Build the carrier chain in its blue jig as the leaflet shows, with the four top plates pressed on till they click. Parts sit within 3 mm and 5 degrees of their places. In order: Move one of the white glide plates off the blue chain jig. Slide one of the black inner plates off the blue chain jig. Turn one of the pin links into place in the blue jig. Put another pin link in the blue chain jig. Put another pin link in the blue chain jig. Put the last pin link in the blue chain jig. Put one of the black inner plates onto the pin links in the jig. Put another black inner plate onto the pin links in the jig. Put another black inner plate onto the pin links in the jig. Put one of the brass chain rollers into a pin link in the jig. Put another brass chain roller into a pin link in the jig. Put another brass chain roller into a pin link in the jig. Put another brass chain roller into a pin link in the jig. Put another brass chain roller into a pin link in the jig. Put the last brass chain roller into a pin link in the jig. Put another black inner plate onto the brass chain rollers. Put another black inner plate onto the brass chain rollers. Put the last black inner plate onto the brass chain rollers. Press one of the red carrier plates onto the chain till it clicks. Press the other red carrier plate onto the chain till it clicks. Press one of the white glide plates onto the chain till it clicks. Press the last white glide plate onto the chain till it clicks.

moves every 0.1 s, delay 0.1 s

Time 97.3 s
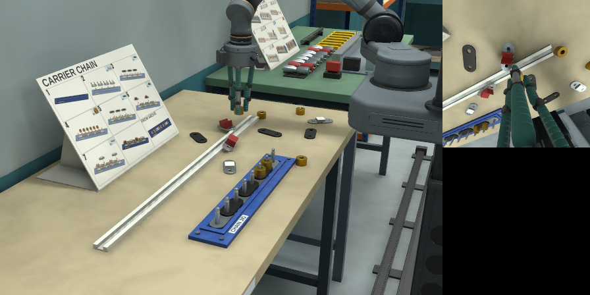C523 R516636645499600501516499599029e560523639

R503492444499496500500
R503493445499496500500
R503494445499496500500
R503496445499496499500
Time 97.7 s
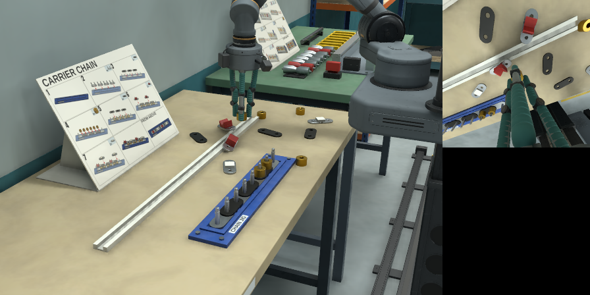C523 R517633621499600501510499599029e562521626

R504496445499496499500
R504496445499496500500
R503497445499496500500
R503498444499496500500
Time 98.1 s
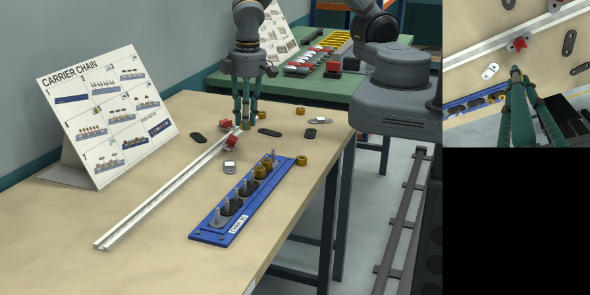C523 R518631598500600500504500600029e560520614

R503499445500496500500
R504500445500496500500
R504501446499496500500e495510470
R503502447499496500500
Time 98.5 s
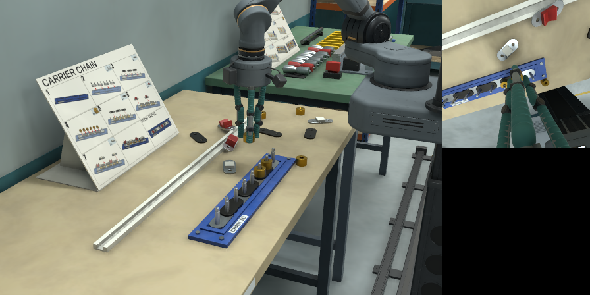C523 R519631577500600501499499600029e558522600

R503504450499496500500
R503507458499497500500
R502508467499497500500
R501508479
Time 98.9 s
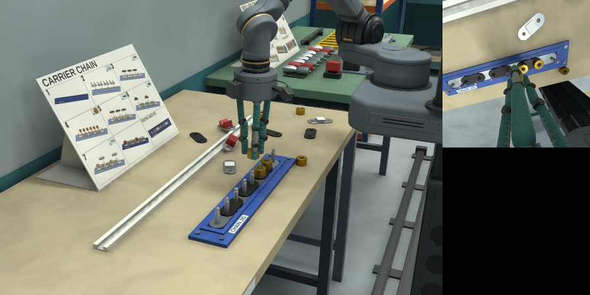C523 R520634557500600501494499600029e554527588

R501508489499498501500
hold
R500501500
hold
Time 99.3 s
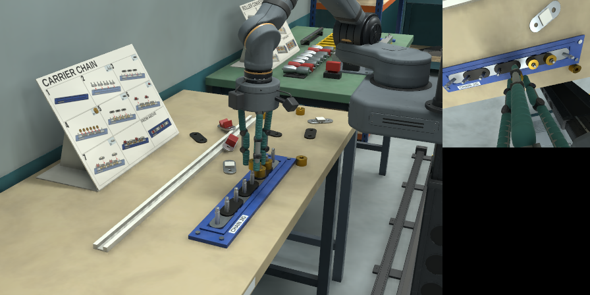C523 R520636552499600500492500600029e554528586

hold
hold
hold
R499501501
R498502502
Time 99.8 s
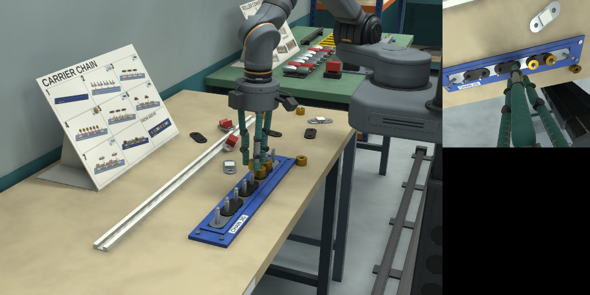C523 R520637553500600500491500600029e554529586

R497502502
R497502502
R499503502
R500504501
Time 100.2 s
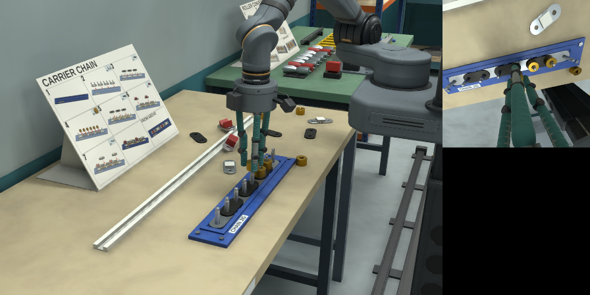C523 R519638553500600500491500600029e553529586

R500505500
R500505500
R500505500
R500505500
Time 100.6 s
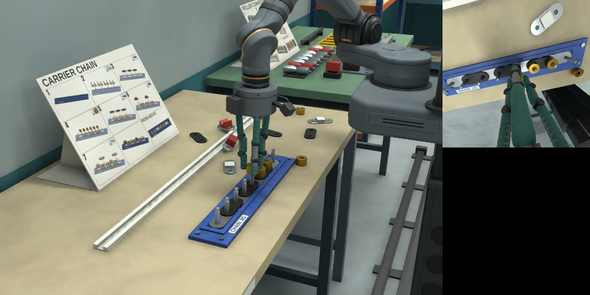C523 R519640553500600500492500600029e552530586

R500505500
R500505500
R500505500
R500505500
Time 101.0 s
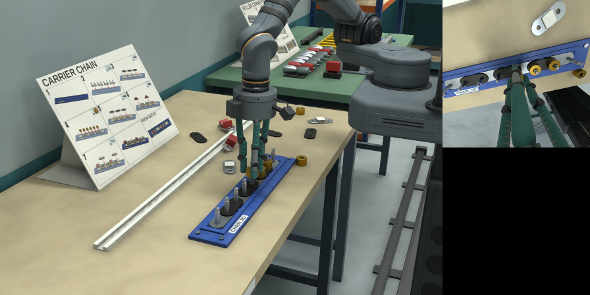C523 R519642553500600500492500600029e552532585

R500505500
R501505500
R501505500
R500505500
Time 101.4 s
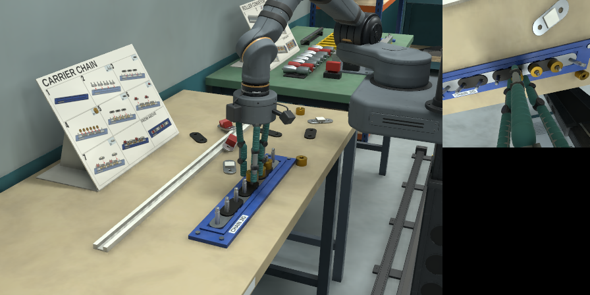C523 R519645553499600500491500600029e551533584

R500505500
R500505500
R500504500
R500504500
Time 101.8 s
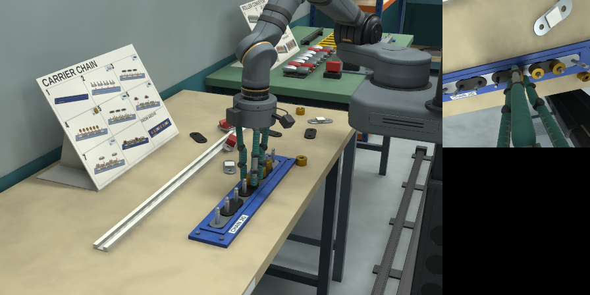C523 R519646553499600500492500600029e551534584

hold
R500500500
hold
hold
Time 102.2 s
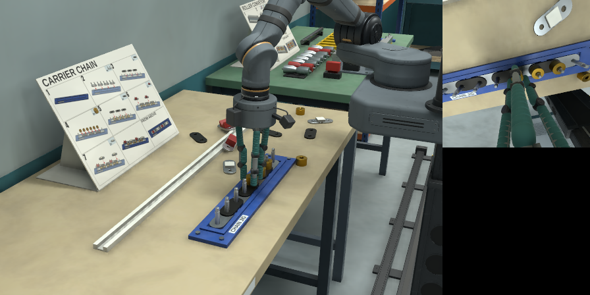C523 R519646553499600500491500600029e551534584

hold
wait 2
R500500500500500499517
hold
hold
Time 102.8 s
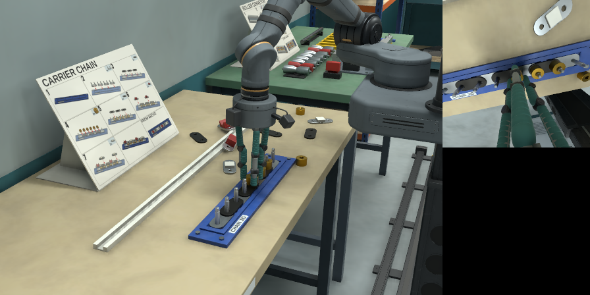C523 R519646553500600500492500600036e550534584

hold
hold
hold
R500497500
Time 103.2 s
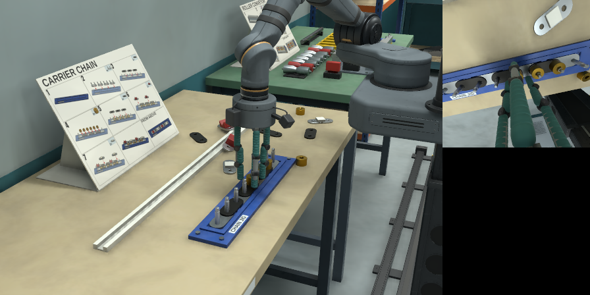C523 R519646553500600500492500600046e550534584

R500485501
R501473505
R503470521
R504473538
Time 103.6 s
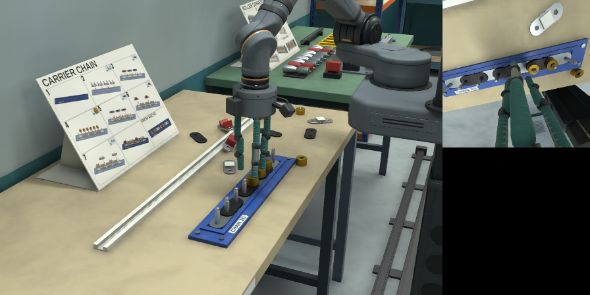C523 R519637557500600500491500600046e554528589

R505480549
R506487552
R506492553
R506494554
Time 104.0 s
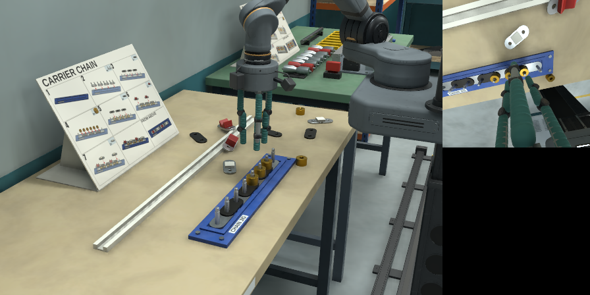C523 R523630582500600499491501600046e561520604

R506496555
R506497554
R506498554
R505499554
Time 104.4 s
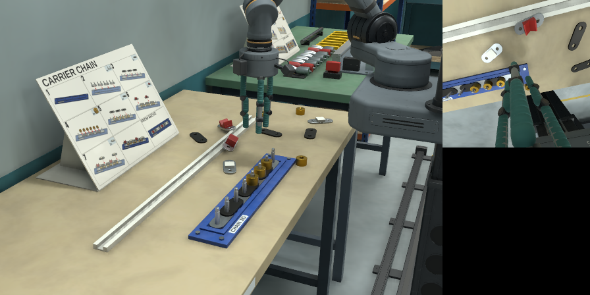C523 R526629602500600499491501600046e566516617

R505501555
R506502555
R507502555
R506503554e509505527
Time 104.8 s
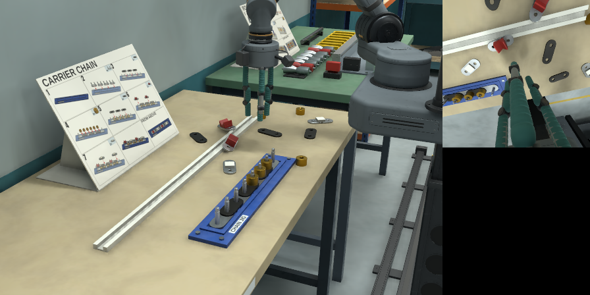C523 R529630626500600498491502600046e570515630

R506504554
R506505554
R506507554
R505508554
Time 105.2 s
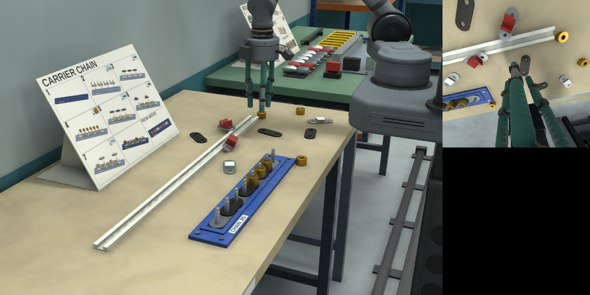C523 R532632652501600498491502600046e573518642

R506509554
R507511553
R506514550
R505517545
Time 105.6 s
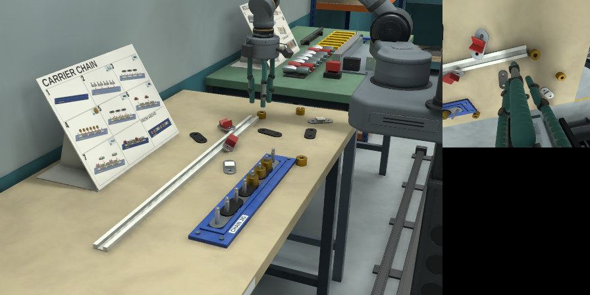C523 R535637671501600498491502600046e572523654

R504518536
R503518526
R501516514
R500512506
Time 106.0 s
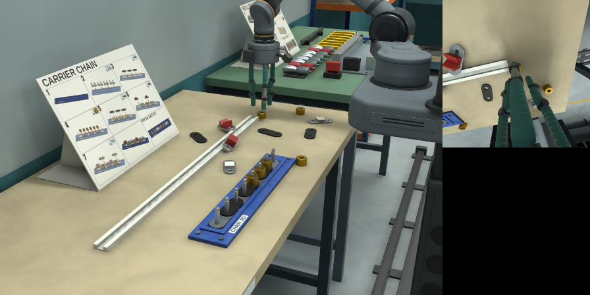C523 R536644683501600498491502600046e570529662

hold
R500501500
R500500500501500500500
hold
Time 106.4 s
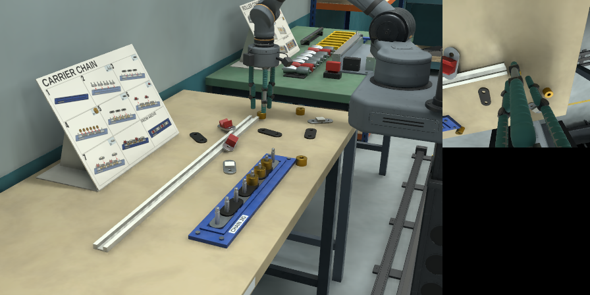C523 R536646684501600499491501600046e570530663

hold
R499506498501500501500
R499512497
R500514499
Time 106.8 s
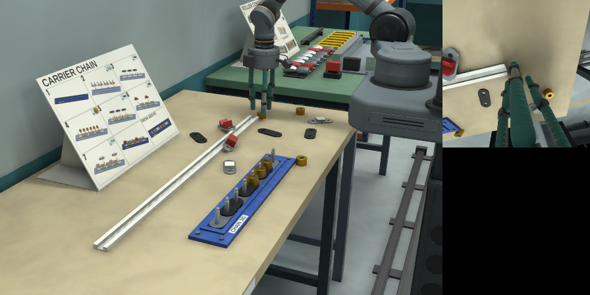C523 R536649683500600500491500600046e569531662

R500511500
R500506500
hold
hold
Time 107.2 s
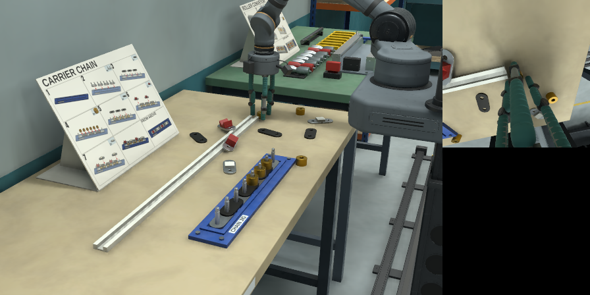C523 R536651683500600500492500600046e568533663

hold
R500500500500501500460
R500500500500501500460
R500500500500500500460
R500500500500500500461
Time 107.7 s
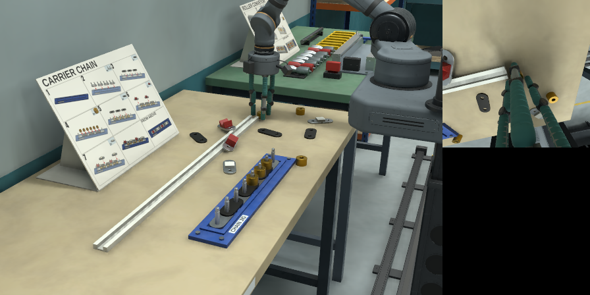C523 R536651683500600500492500600035e568533663

hold
hold
hold
hold
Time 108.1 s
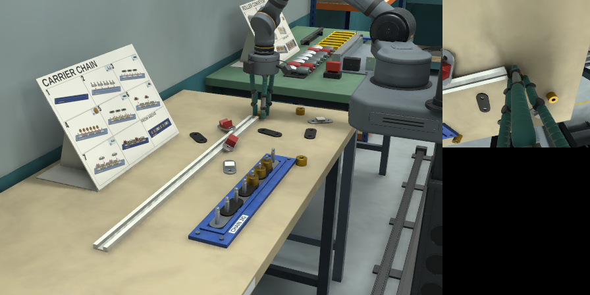C523 R536651683500600500492500600029e568533663

R500498500
R499487498
R498476492e511485489
R497474476
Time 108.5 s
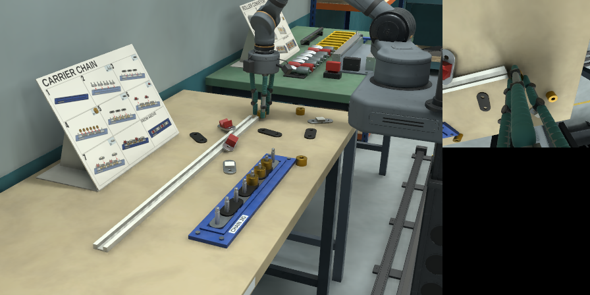C523 R536648682499600500492500600029e570529661

R495477461
R492481452
R492486449
R493489448
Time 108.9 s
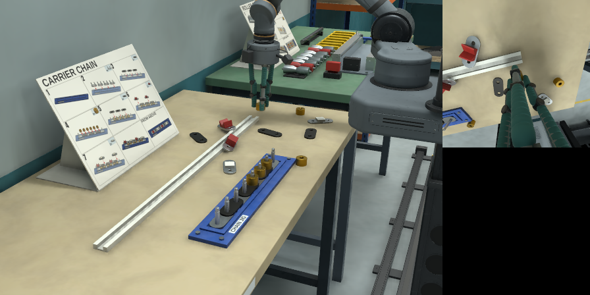C523 R533638663499600501492499600029e571522649

R493491448
R493492448
R492493448
R492493448
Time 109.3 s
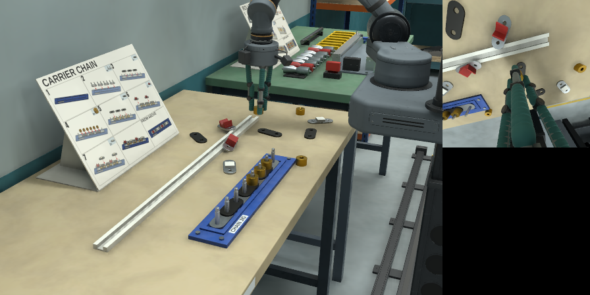C523 R530635643500600501492499600029e569518636

R493494447
R493495447
R493496448e496502474
R493496448
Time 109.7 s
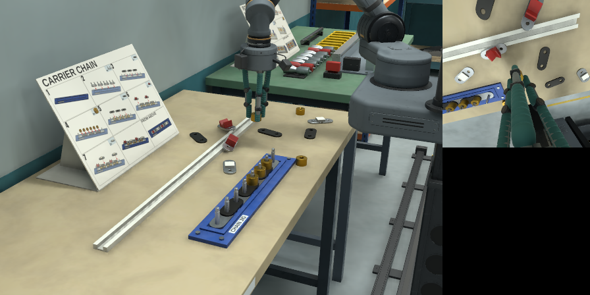C523 R525632618500600502492498600029e567517624

R493496448
R492497447
R493498447
R493498448499499500500
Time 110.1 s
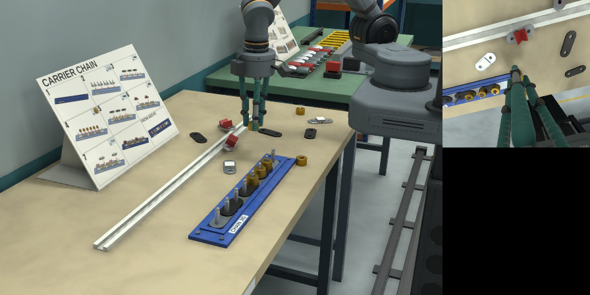C523 R522631598500600501493499600029e562518612

R493499448
R493500448499500500500
R493500448
R493501448
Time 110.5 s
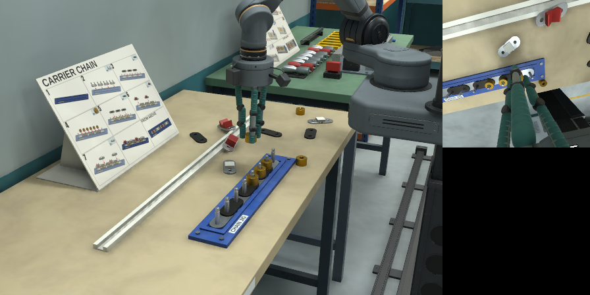C523 R519631576500600501492499600029e556522599

R493502448e490516469
R493504450e491517470
R494505454e490515471
R494507461e491512475
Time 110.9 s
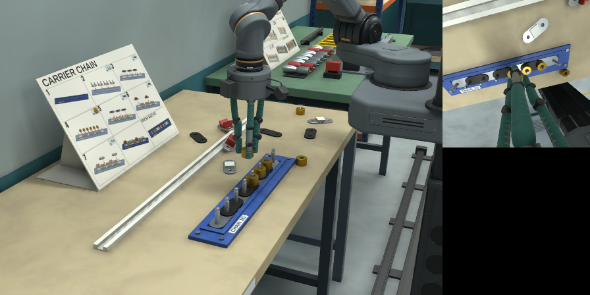C523 R515632554501600501492499600029e551528585

R495508470e492509480
R497508481e495507486
R499508491
R500504496
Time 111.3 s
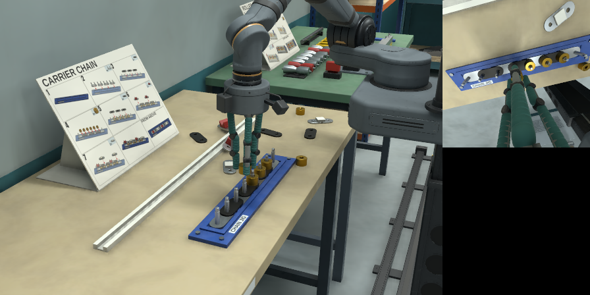C523 R513636542500600501492499600029e548532578

R500502499499500500500
hold
R500499501
hold
